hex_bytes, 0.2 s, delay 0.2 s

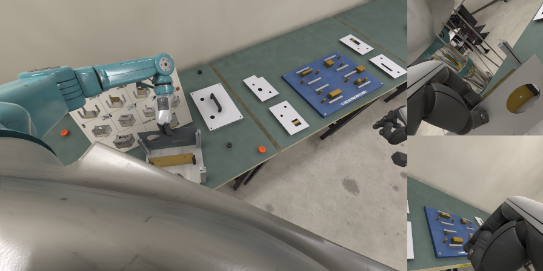R 486 432 262, 6 92 38, 22 -38 90, 0, tips 21 44 81, 17 47 124, 6 44 75. L -131 570 325, 4 99 -15, -11 16 98, 0, tips 16 -39 124, 21 -51 126, 4 -52 125. Base. Head 23 62. Camera 1587, 0 88 48, 100 0 0

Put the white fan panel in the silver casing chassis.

800800800800800800FFF8008008008008008008008008007FE815893800800800FFF800800800800800800800800800800800800800800
